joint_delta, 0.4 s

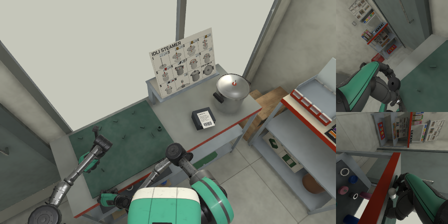R joints 79 5 -108 107 4 -68 29, 410 173 7, 76 -12 -64, 15 99 0, 20, tips 16 22 106, 17 72 107, 6 43 74, -10 40 66, -22 39 60. L joints 121 30 -105 96 87 -115 140, 504 166 213, -1 0 -100, -15 -99 0, 36, tips 15 -20 124, 24 -71 125, 7 -71 126, -10 -42 57, -22 -42 51. Torso joints 231. Base. Camera 5 25 1252, 46 -28 -84, -52 -85 0

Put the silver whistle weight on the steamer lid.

R493499495492491505503501t500500500i500500500m500500499r500500500l500500500 L500500500499500500499485t501492499i500504499m500504499r500500500l500500500
